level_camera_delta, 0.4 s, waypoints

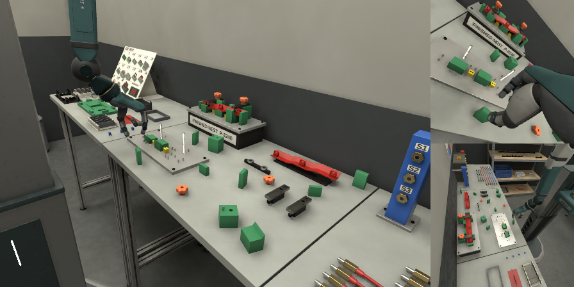R -252 346 834, 1 100 -1, 92 0 39, 21, tips 15 22 125, 15 71 126, 6 43 74. Base. Camera 445, 1 42 91, 100 -3 0

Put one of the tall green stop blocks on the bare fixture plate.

R497500503500500500499t500500499i500499500m500500500 B487500497
